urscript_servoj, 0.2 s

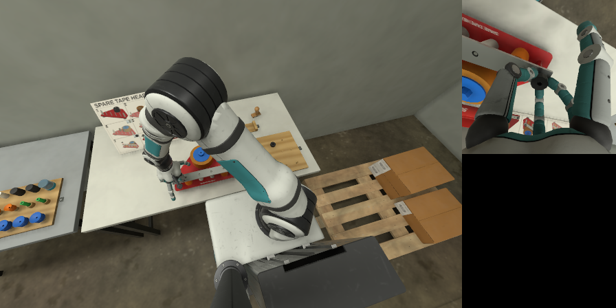R joints -49 36 116 0 28 -11, 366 349 984, 0 0 -100, 51 86 0, 25, tips 0 -17 145, 89 -29 145, 13 17 146, -13 19 145, -89 -29 145. Torso joints 848. Base. Head -15 61. Camera 5 174 1776, 47 -13 -87, -26 -97 0
servoj([-0.8487, 0.6316, 2.0278, 0.0024, 0.4825, -0.1922])
rq_move(214)
set_thumb([0.000, -0.017, 0.145])
set_index([0.089, -0.029, 0.145])
set_middle([0.013, 0.017, 0.146])
set_ring([-0.013, 0.019, 0.145])
set_little([-0.089, -0.029, 0.145])
set_torso([0.848])
set_base([0.000, 0.000, 0.0000])
set_head([-0.2618, 1.0632])

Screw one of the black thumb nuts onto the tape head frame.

servoj([-0.8493, 0.6309, 2.0268, 0.0055, 0.4858, 0.2591])
rq_move(238)
set_thumb([0.000, 0.014, 0.121])
set_index([0.090, -0.029, 0.145])
set_middle([-0.009, -0.008, 0.124])
set_ring([0.007, -0.009, 0.122])
set_base([0.000, 0.000, 0.0001])
